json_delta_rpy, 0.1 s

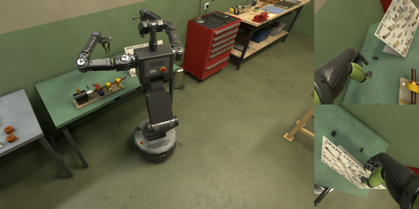R 531 -56 1189, -46 -10 -88, 86 20 -47, 30, tips 15 24 124, 21 69 125, 4 69 125, -12 69 121, -27 72 109. L 398 321 1155, 0 0 -100, -87 50 0, 13, tips 15 -27 124, 15 -67 125, 6 -43 74, -10 -40 66, -21 -39 59. Base. Camera -1180 378 1980, 67 -23 -71, -32 -95 0

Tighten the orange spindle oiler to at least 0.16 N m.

{"right": {"position": {"x": -0.5, "y": -0.3, "z": -0.8}}}
